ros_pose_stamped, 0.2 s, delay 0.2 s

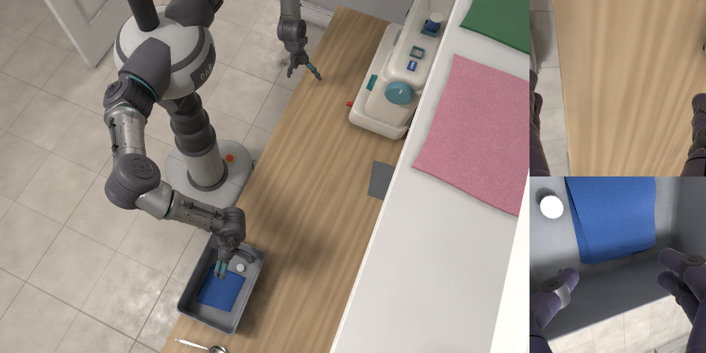R 361 -402 900, 1 -39 -92, 4 -92 39, 45, tips 0 -29 96, 8 28 97, -8 28 97. L 321 205 902, 31 0 -95, 95 0 31, 83, tips 0 50 96, 8 -50 97, -8 -49 97. Camera 505 -493 1845, -15 34 -93, 91 42 0
right_pose: {position: {x: 0.3613, y: -0.4023, z: 0.9004}, orientation: {x: 0.980, y: 0.020, z: 0.003, w: 0.197}}
right_gripper: {position: 0.0454}
right_thumb: {thumb_x: 0.0000, thumb_y: -0.0285, thumb_z: 0.0958}
right_index: {index_x: 0.0076, index_y: 0.0282, index_z: 0.0966}
right_middle: {middle_x: -0.0076, middle_y: 0.0281, middle_z: 0.0967}
left_pose: {position: {x: 0.3205, y: 0.2047, z: 0.9022}, orientation: {x: 0.697, y: 0.699, z: 0.112, w: 0.110}}
left_gripper: {position: 0.0832}
left_thumb: {thumb_x: 0.0000, thumb_y: 0.0499, thumb_z: 0.0962}
left_index: {index_x: 0.0076, index_y: -0.0496, index_z: 0.0969}
left_middle: {middle_x: -0.0076, middle_y: -0.0492, middle_z: 0.0971}

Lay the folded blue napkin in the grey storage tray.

right_pose: {position: {x: 0.3611, y: -0.3981, z: 0.9513}, orientation: {x: 0.984, y: 0.017, z: 0.002, w: 0.175}}
right_gripper: {position: 0.0540}
right_thumb: {thumb_x: 0.0000, thumb_y: -0.0345, thumb_z: 0.0958}
right_index: {index_x: 0.0076, index_y: 0.0333, index_z: 0.0966}
right_middle: {middle_x: -0.0076, middle_y: 0.0343, middle_z: 0.0968}
left_pose: {position: {x: 0.3204, y: 0.2047, z: 0.9025}, orientation: {x: 0.697, y: 0.699, z: 0.112, w: 0.111}}
left_index: {index_x: 0.0076, index_y: -0.0490, index_z: 0.0972}
